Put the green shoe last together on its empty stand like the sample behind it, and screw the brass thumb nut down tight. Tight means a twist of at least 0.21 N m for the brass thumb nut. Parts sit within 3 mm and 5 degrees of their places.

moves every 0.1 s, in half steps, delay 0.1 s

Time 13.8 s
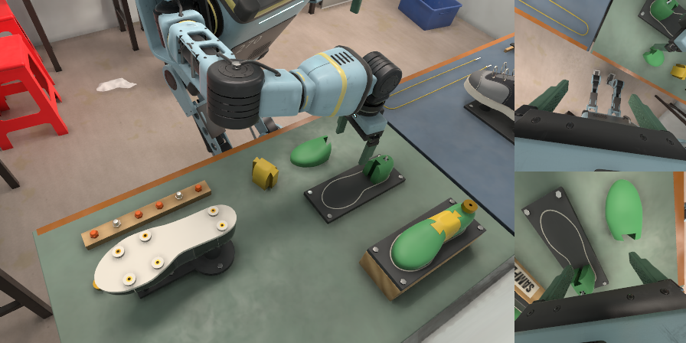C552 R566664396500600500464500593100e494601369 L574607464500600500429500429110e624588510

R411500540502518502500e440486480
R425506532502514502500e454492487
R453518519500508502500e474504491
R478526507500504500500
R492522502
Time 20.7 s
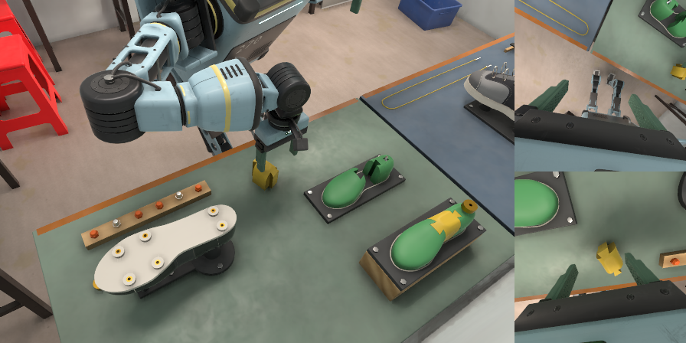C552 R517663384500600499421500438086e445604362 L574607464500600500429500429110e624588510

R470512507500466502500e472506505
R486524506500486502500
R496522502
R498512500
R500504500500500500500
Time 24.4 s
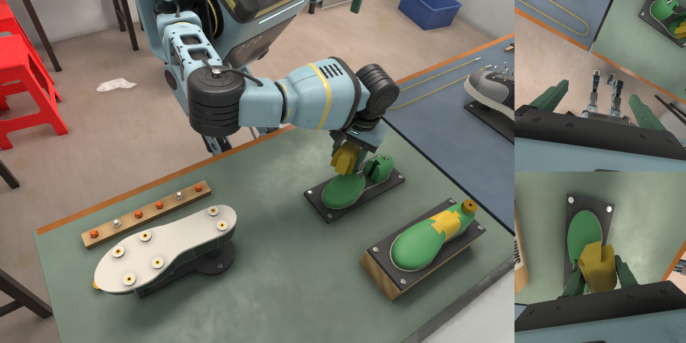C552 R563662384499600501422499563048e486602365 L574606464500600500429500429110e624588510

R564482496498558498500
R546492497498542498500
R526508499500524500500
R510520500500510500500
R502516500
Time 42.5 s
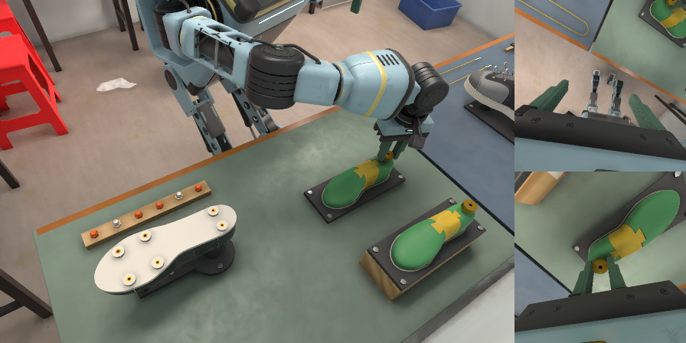C552 R588664389500600499401500486025e511599380 L574607464500600500429500429110e624588510

hold
R498500502500548502500
R496500502500596502500
R496500502502616500500
R496500502502618500500
R496500502500620500500e504482506
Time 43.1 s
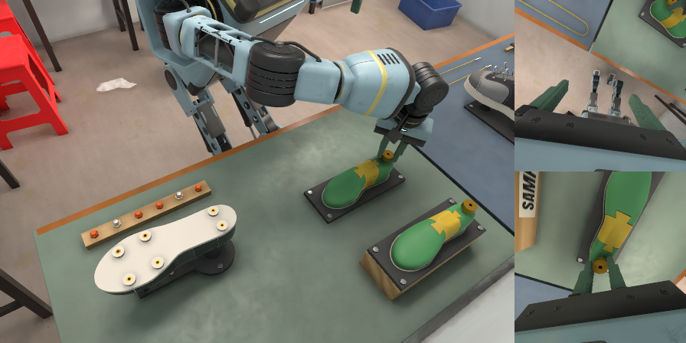C552 R588664389500600500408500540025e511598380 L574607464500600500429500429110e624588510

R498500502500622500500
R498500504502622500500
R498500504500622500500
R498500504500620500500
R498500504500620500500e502478510
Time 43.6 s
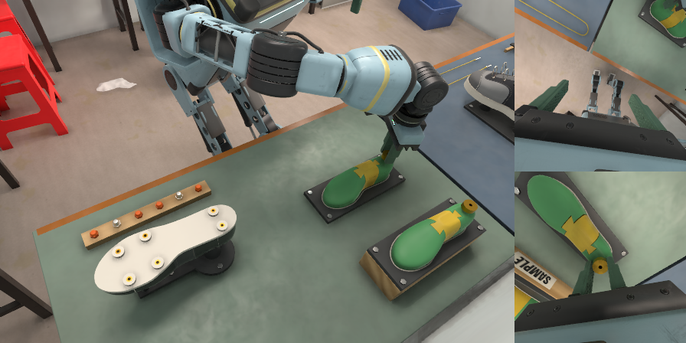C552 R587664389500600500507500600025e512594381 L574607464500600500429500429110e624588510

R498500504500622500500
R498500504500622500500
R498500504500620500500
R498500502500620500500
R498500502500622500500e506478514
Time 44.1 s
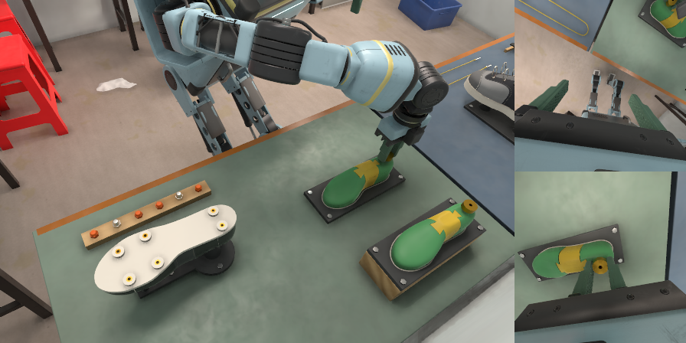C552 R587664389500600500588500548025e513590384 L574607464500600500429500429110e624588510

R498500502500622500500
R498502502500620500500
R498502502500620500500
R498502502500620500500
R498502502500610500500e505476520
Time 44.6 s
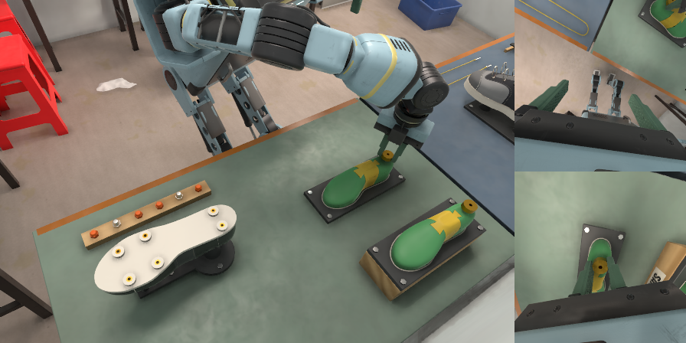C552 R587664389500600500582500443025e514585387 L574607464500600500429500429110e624588510

R496502502500568500500
hold
R496502502500504500500
hold
R496502502500500500515
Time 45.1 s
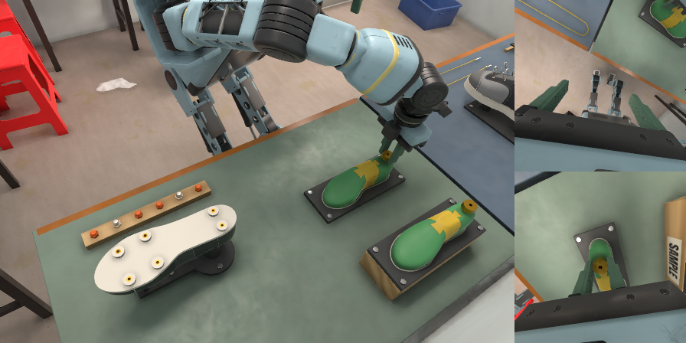C552 R588664389501600500543500410025e515582390 L574607464500600500429500429110e624588510

R496502502500500502511
hold
hold
R502500500500494498500
R502498500500466498500
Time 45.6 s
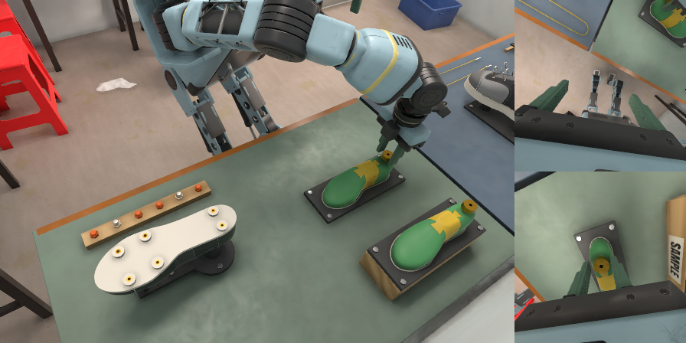C552 R587665390500600500543500410036e515582390 L574607464500600500429500429110e624588510

R500498500500434500500
R498502500500406500500e491530474
R500502500500388500500
R500502498500382500500
R500500500500380500500
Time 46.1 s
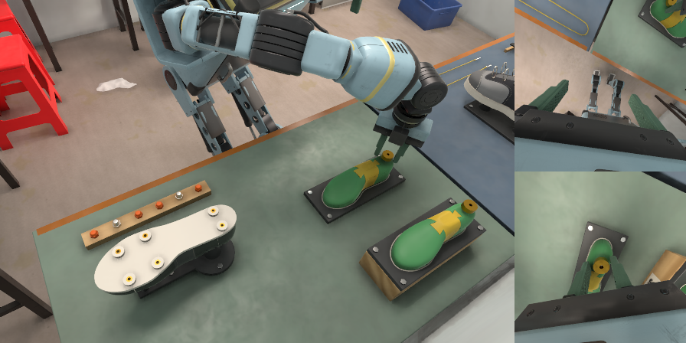C552 R587665390500600500593500464036e514587386 L574606464500600500429500429110e624588510

R500500500500380500500
R500500500500380500500
R500500500500380500500
R500500500500378500500
R500500500500378500500e496512494
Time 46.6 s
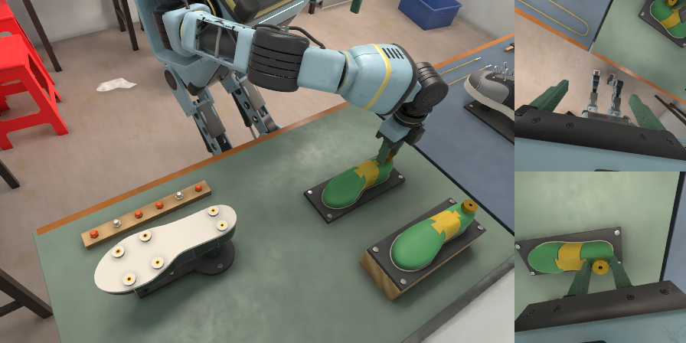C552 R587665389500600500574500568036e512593382 L574607464500600500429500429110e624588510

R500500498500380500500
R500500500500380500500
R500500500500380500500
R500500500500380500500
R500500500500380500500e498510496
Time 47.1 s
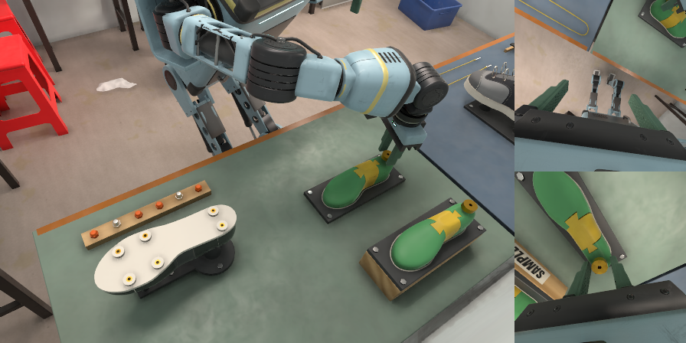C552 R587664389500600500472500596036e512597381 L574606464500600500429500429110e624588510

R500502500500380500500
R500500502502380500500
R500500500500380500500
R500500500500380500500e500508498
R500500500500380500500
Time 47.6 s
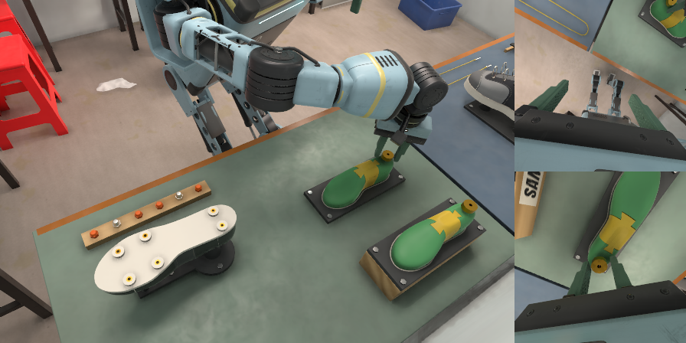C552 R587665390500600500401500517036e511600379 L574607464500600500429500429110e624588510

R500500500500380500500
R500502498500380502500
R500500500500382502500
R500498500500396500500e502500500
R500500500500416500464
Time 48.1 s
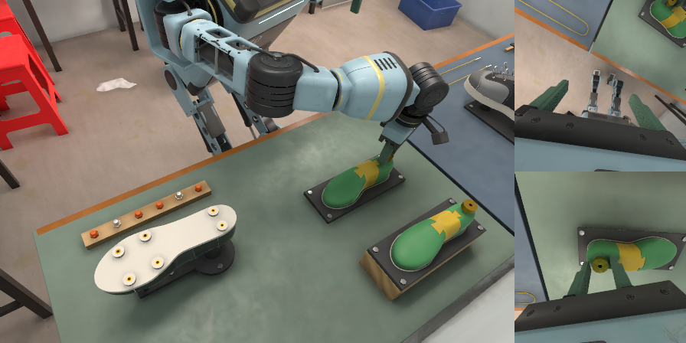C552 R587665390499600500439499420036e511603379 L574607464500600500429500429110e624588510

R500500500500450500500
hold
hold
R500500502500508500500
R500500502500542500500
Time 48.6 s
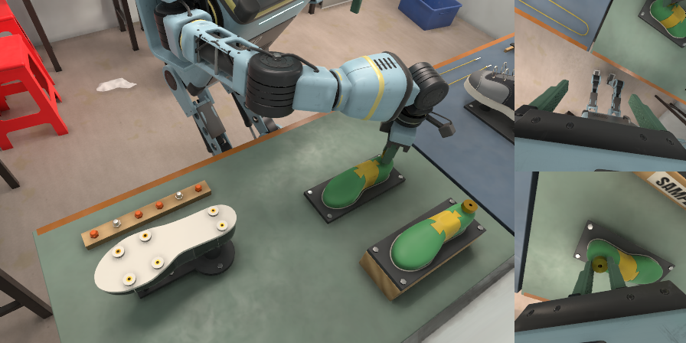C552 R587665390500600499466499406025e511603379 L574606464500600500429500429110e624588509

R500500502500580500500
R500500502500606500500
R500500500500616500500
R500500500500620500500e500486502
R500500500500620500500
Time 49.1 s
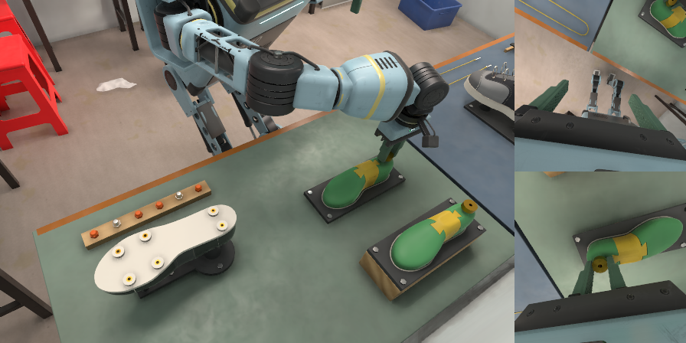C552 R587665390499600500408499462025e511602379 L574607464500600500429500429110e624588509

R500500500500622500500
R498500500500622500500
R498500500500620500500
R498500500500620500500e504486504
R498500500500620500500
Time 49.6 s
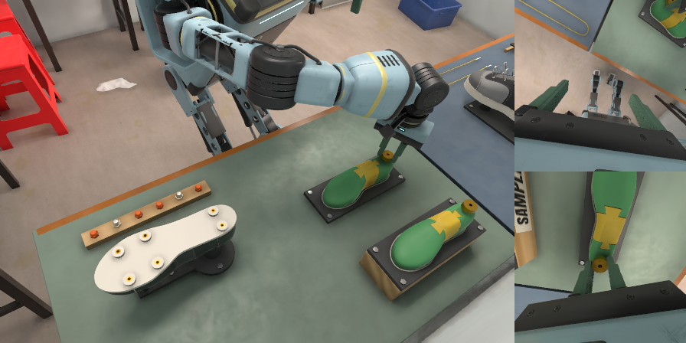C552 R588665390500600500418499557025e512600380 L574607464500600500429500429110e624588510

R496500500500620500500
R496500500500622502500e500482506
R496502502500622502500
R496502502500620502500
R496502502500620502500
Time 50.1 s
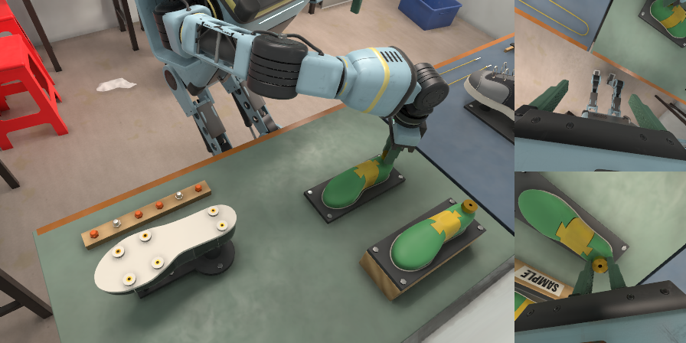C552 R588665389500600501516499599025e512595381 L574607464500600500429500429110e624588510

R496502502500620502500
R496502504500620502500e502480510
R496500504500620502500
R496500504500620502500
R496500504500620500500
